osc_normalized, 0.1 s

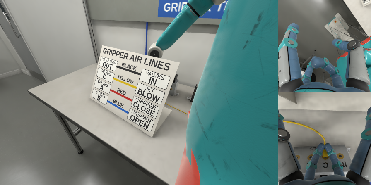R 346 -584 49, 0 -10 -99, 68 -73 8, 93, tips 0 -99 106, 95 0 109, 0 8 124, -8 0 124. L 415 48 606, 0 0 -100, 0 -100 0, 50, tips 0 32 123, 73 0 123, 0 -32 123, 17 0 79. Base. Head -57 35. Camera 123 -74 408, 44 -69 -58, -84 -54 0

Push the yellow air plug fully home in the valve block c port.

[-0.001, -0.010, 0.001, 0.000, 0.000, 0.000, -0.24, 0.000, 0.000, 0.000, 0.000, 0.000, 0.000, 0.000, 0.000, 0.000, 0.000, 0.000, 0.000, 0.000, 0.000, 0.000, 0.000, 0.000, 0.000, 0.22, 0.000, 0.000, 0.000, 0.000, 0.000, 0.000, 0.000, 0.000, 0.000, 0.000, 0.000, 0.000, 0.000, 0.000, 0.000, 0.000, 0.000]
